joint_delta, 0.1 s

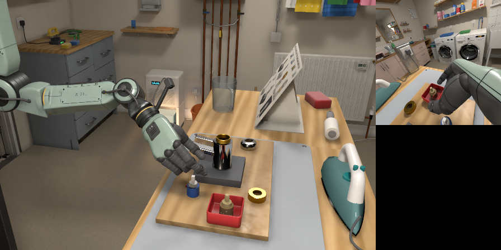R joints 11 -5 102 -40 -53 111, 600 -195 145, 75 -3 -67, -5 -100 0, 36, tips 19 16 149, 20 91 150, 8 53 89, -13 49 79. Torso joints 841. Base. Camera 521 -964 607, 6 91 -42, 100 -6 0

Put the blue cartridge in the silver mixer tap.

R402488517397351653497t500503500i500499500m500500500r500500499 B500500500
